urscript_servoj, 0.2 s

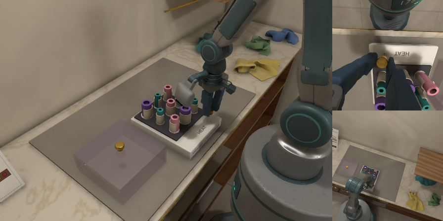R joints 27 11 143 1 27 6, 317 -141 102, 0 1 -100, 56 83 1, 26. Torso joints 151. Camera 239 601 727, 23 -73 -65, -95 -31 1
servoj([0.4674, 0.1904, 2.4874, 0.0255, 0.4658, 0.1076])
rq_move(180)
set_torso([0.151])

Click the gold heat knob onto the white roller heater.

servoj([0.4618, 0.2079, 2.5082, 0.0272, 0.4279, 0.1111])
rq_move(254)
